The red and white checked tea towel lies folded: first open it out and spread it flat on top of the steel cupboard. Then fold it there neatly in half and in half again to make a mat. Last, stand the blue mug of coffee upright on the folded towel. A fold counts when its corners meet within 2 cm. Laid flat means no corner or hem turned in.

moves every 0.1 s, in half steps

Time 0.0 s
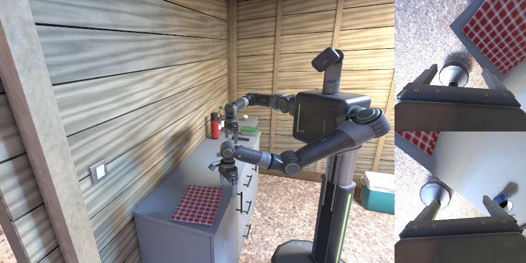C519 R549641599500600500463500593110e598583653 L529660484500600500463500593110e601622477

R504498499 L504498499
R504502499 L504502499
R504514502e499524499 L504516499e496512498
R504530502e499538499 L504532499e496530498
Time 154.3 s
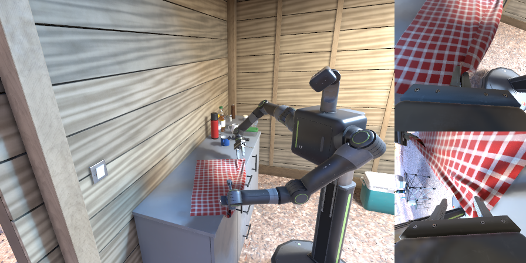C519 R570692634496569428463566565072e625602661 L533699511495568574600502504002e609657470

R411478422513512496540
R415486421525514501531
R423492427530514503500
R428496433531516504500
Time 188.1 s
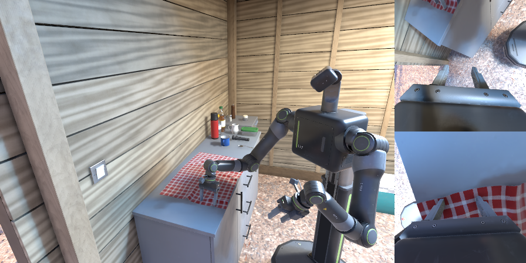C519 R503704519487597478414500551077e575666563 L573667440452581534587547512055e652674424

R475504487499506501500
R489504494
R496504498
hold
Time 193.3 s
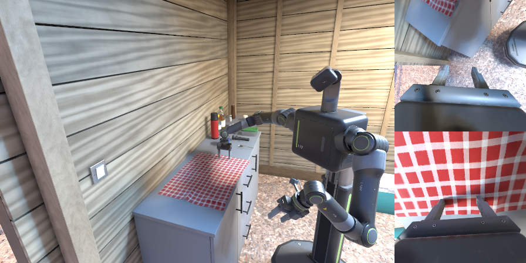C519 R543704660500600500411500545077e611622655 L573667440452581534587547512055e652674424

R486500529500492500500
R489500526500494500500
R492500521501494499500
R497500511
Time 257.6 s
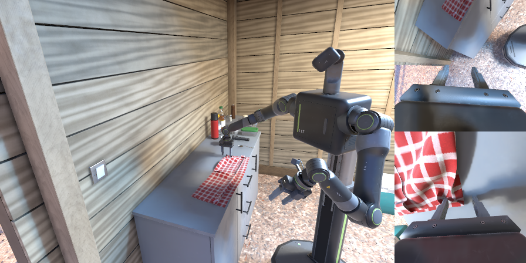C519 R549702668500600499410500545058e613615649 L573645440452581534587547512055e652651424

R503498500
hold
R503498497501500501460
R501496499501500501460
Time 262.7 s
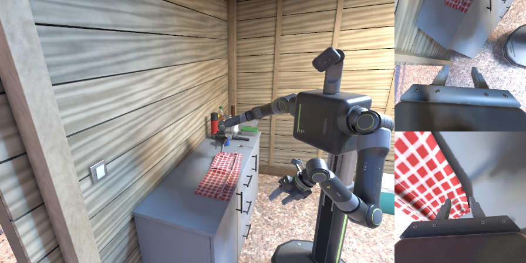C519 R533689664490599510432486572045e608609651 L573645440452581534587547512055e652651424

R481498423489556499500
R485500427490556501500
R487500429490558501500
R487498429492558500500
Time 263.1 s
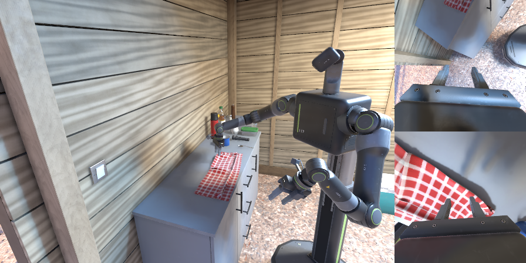C519 R529689648493600506470492595045e605615647 L573645440452581534587547512055e652651424

R485500427493556498500
R483500424493556498500
R483500421492556497500
R483500421492552497500
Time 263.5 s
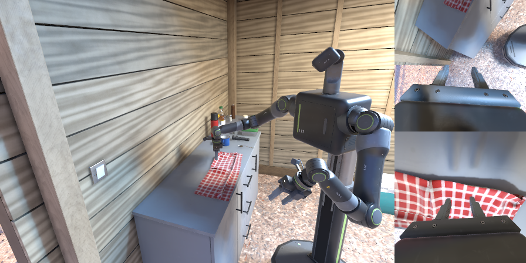C519 R525689633497600503507497600045e599623640 L573645440452581534587547512055e652651424

R483500421494546497500
R485498430496534496500
R487498441497520497500
R494498460499510499500
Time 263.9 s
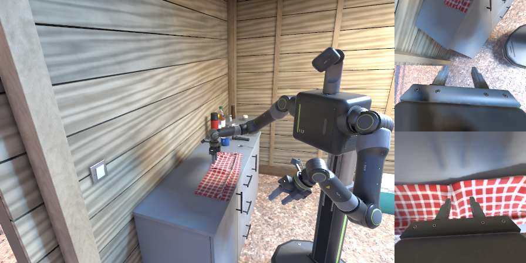C519 R521690616500600500534500594045e594630631 L573645440452581534587547512055e652651424

R501498483
R503498497
hold
hold
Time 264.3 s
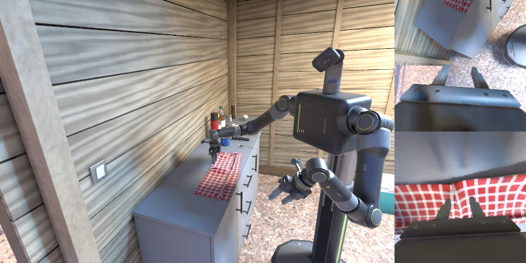C519 R521690616500600500534500594045e593631629 L573644440452581534587547512055e652651424

R492524494
R481550491499498501500
R483552491
R492542494501498501500
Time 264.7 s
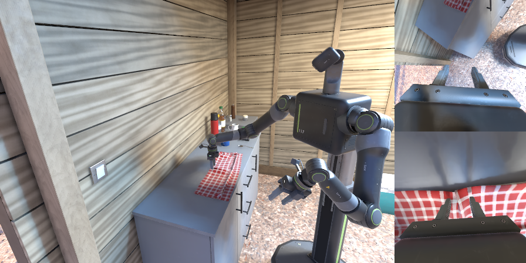C519 R517700614500600499534501594045e590635623 L573645440452581534587547512055e652651424

R499534499
R501524499
R503512500
hold
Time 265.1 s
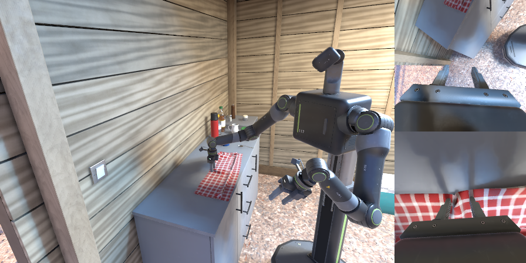C519 R517704614500600500533500594045e590637620 L573644440452581534587547512055e652651424

hold
hold
hold
R504500499500500500532
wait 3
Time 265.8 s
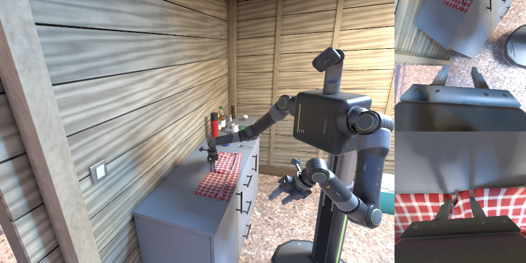C519 R517704614500600500533500594053e590637620 L573645440452581534587547512055e652651425

hold
hold
hold
hold
R503500500
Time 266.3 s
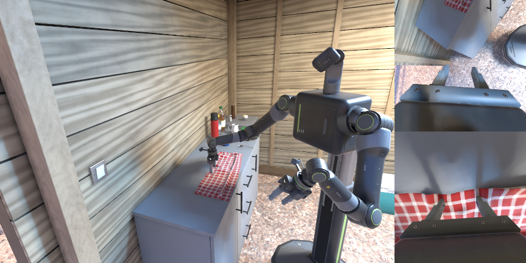C519 R517704614500600500533500594076e590637620 L573645440452581534587547512055e652651425

R499500501
R494500500500502500500
R489500499500504500500
R486500499500504500500
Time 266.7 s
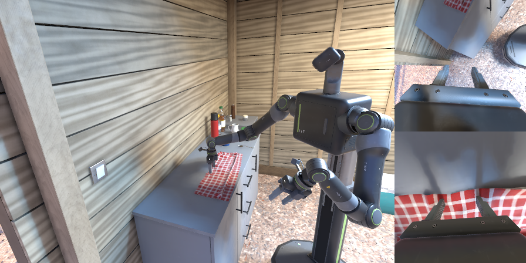C519 R515704614500600500534500594077e588637619 L573645440452581534587547512055e652651425

R483500499500504500500
R483500499500504500500
R485500498500504500500
R487500498500504500500
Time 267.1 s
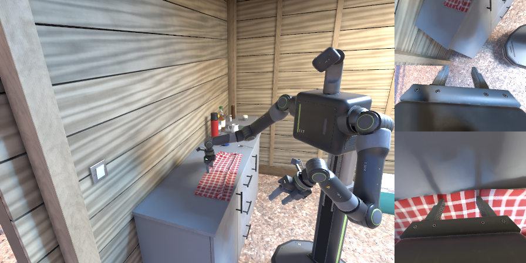C519 R511704614500600500537500593077e583636616 L573645440452581534587547512055e652651425

R492500500
R494500500501502501500
hold
hold
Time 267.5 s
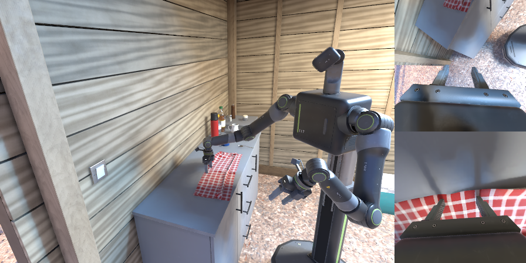C519 R509704614500600500538500592077e582635615 L573645440452581534587547512055e652651425

hold
hold
R504476478500496503490
R504454451501492504490
R504456421504482507460
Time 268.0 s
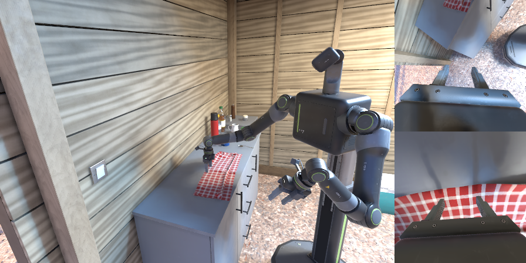C519 R509698607497600501534500594071e583636615 L573645440452581534587547512055e652651424

R507470394507470510460
R508482380507462510460
R506488376508456509460
R505490377511454509465
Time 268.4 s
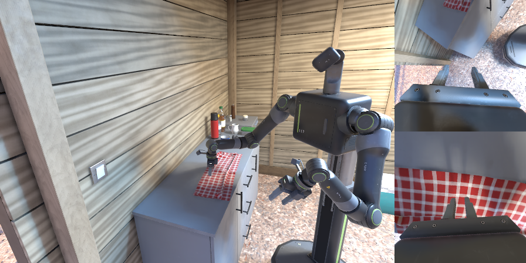C519 R510695584490599504508497600021e586645603 L573645440452581534587547512055e652651424

R505490377511454509500
R506490379511458509500
R506490384511462509500
R507492397510470508500
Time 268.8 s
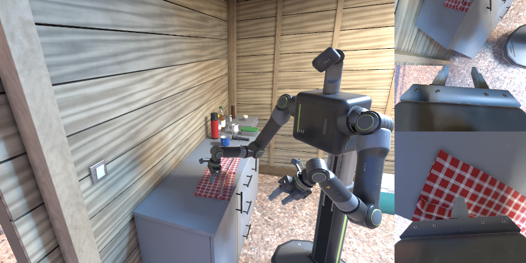C519 R511693554480598508473486595000e588652582 L573645440452581534587547512055e652651425

R504494412508478506500
R503496432505486506500
R503496449503492503500
R503496473
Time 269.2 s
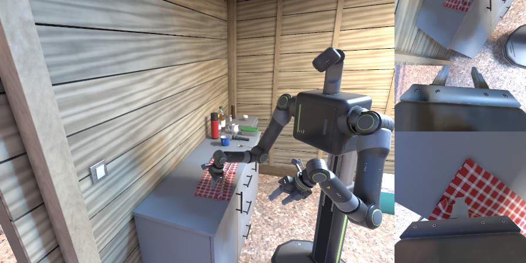C519 R512692540476597510465482592000e589653567 L573645440452581534587547512055e652651424

hold
hold
R503500503
hold
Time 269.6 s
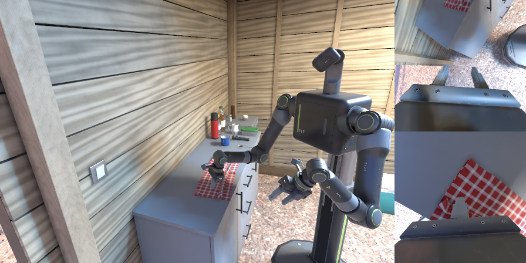C519 R512692540476597510465482592000e589653566 L573645440452581534587547512055e652651424

hold
R492512494
R482526489
R482532489
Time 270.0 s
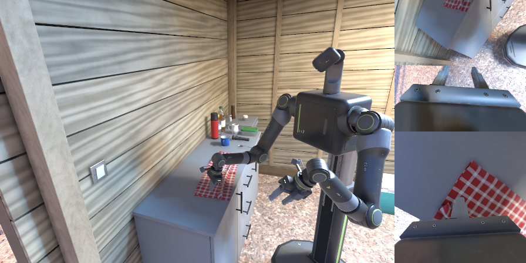C519 R509696538477597510465482592000e588652565 L573645440452581534587547512055e652651424

R488532489
R503530489
R520526490
R533514489
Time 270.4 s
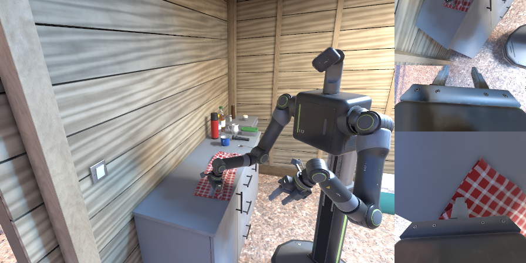C519 R510703535477597510465482592000e589652562 L573645440452581534587547512055e652651425

R537502488
R540500485
R540500485
R539500484
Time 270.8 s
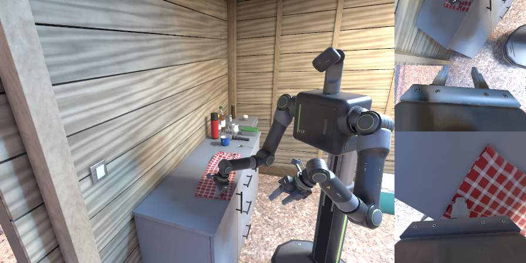C519 R519703532476597510465482592000e597656560 L573645440452581534587547512055e652651424

R539498486
R541498492
R538500501
R529500517
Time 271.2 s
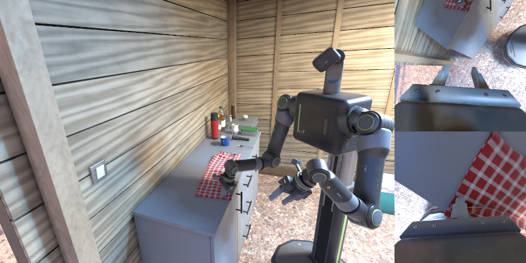C519 R527703531476597510465482592000e605659558 L573645440452581534587547512055e652651424

R520500534
R513500542
R512500543
R511498542
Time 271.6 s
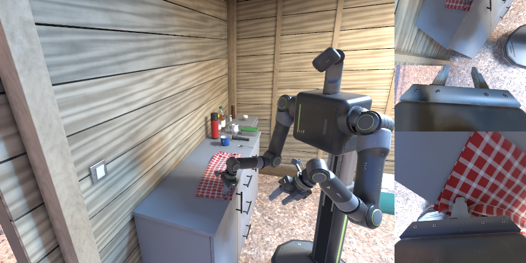C519 R530703538476597510465482592000e609661564 L573645440452581534587547512055e652651424

R509498543501500501500
R509500543
R511500542
R511498542
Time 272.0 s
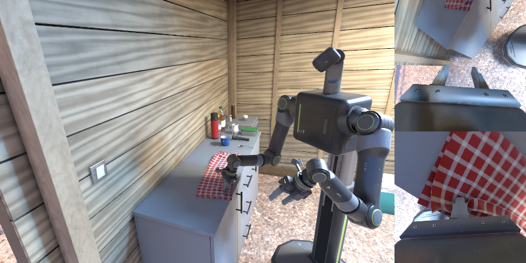C519 R532703548476596510465481592000e611662572 L573645440452581534587547512055e652651424

R508498541
R508500539
R507500532
R505498517
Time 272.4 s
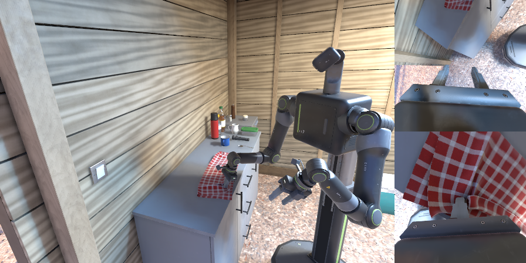C519 R533703556476596510465481592000e613662579 L573645440452581534587547512055e652651424

hold
hold
hold
R493496490499500499500
R486492478496500496500
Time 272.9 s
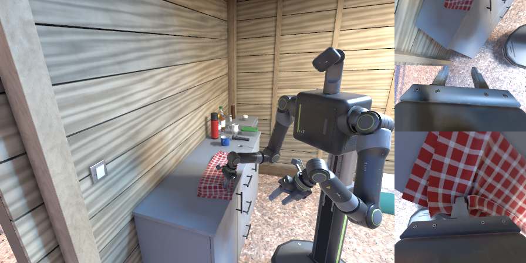C519 R532703555476597510465482592000e612662579 L573645440452581534587547512055e652651425

R480480472496500493500
R479466471496500490500
R483452475495500486500
R485444481494500484500
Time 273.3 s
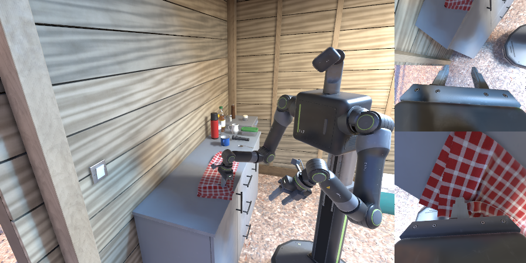C519 R528696549484599507464488592000e601659576 L573645440452581534587547512055e652651425

R487444485494500487500
R489450488495500491500
R493470493
R500490497
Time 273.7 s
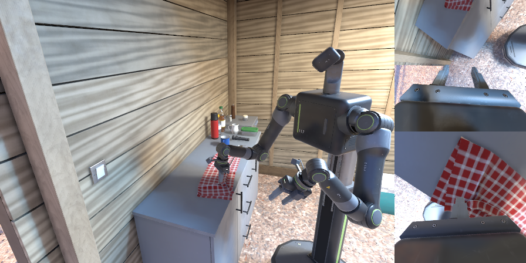C519 R525686546491600503463494593000e592655576 L573645440452581534587547512055e652651425

hold
hold
R515500502495526507540
R528502501491554514540
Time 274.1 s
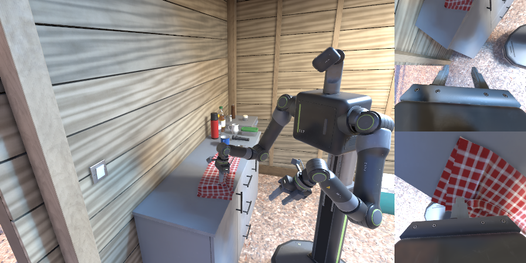C519 R526686546489599503471494596000e594656576 L573645440452581534587547512055e652651424

R531504502489564515540
R527502503488564511540
R525502501488564505540
R523502501488564505533
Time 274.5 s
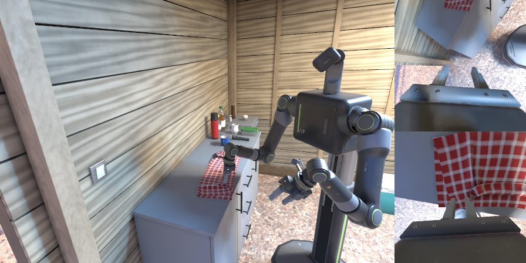C519 R533687546482598502520502598029e603659576 L573645440452581534587547512055e652651424

R521502502489564502500
R522502504487564501500
R521504502489564499500
R520508501490564498500
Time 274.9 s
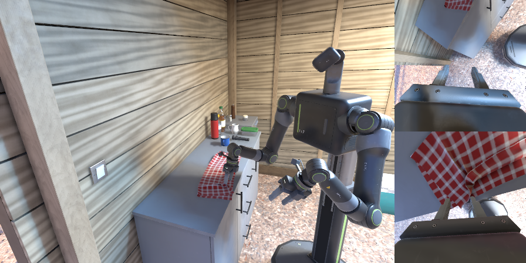C519 R537688547482598502565510576048e608661576 L573645440452581534587547512055e652651424

R518514502490564495500
R515520502490564492500
R510526502492562488500
R504530502494556487500
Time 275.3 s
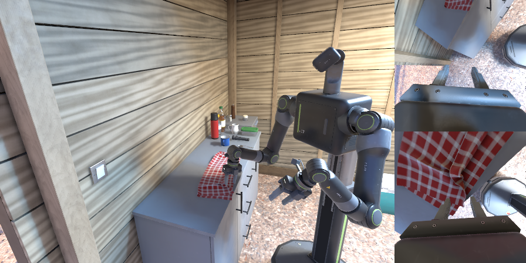C519 R540692547489599502593509535048e609661576 L573645440452581534587547512055e652651425

R501536501498534491500
R503540500500512497500
R503536500
R503526500
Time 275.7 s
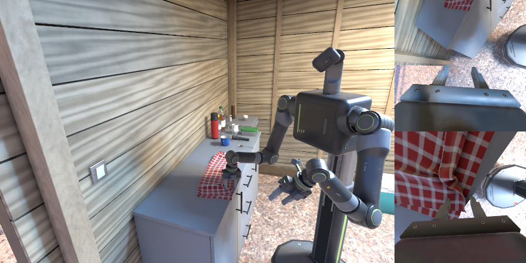C519 R540700547494600503598505520048e609661575 L573645440452581534587547512055e652651425

R503514500
hold
hold
R501498501
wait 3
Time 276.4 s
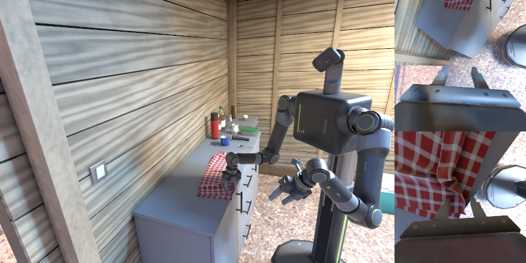C519 R540703547494600503598506520048e609661575 L573645440452581534587547512055e652651425

R500498503
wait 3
R501498501500500500460
R501498501500500500460
R501500501500500500460
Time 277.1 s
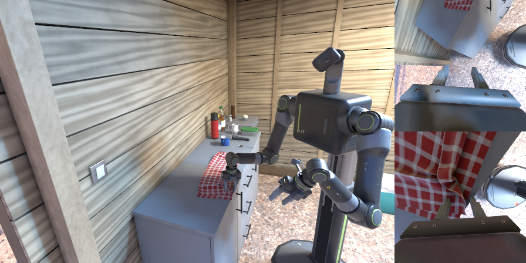C519 R540703547494600503598506520048e609661575 L573645440452581534587547512055e652651425

hold
R503498500500500500460
R503498500500500500471
hold
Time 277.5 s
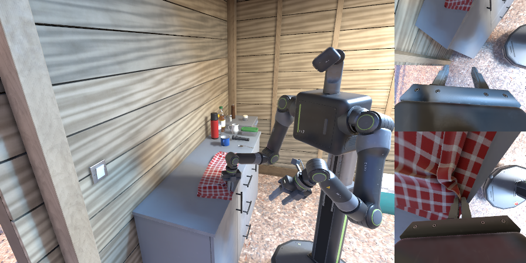C519 R540703547494600503598506520005e609661575 L573645440452581534587547512055e652651425

hold
hold
hold
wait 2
R500488497
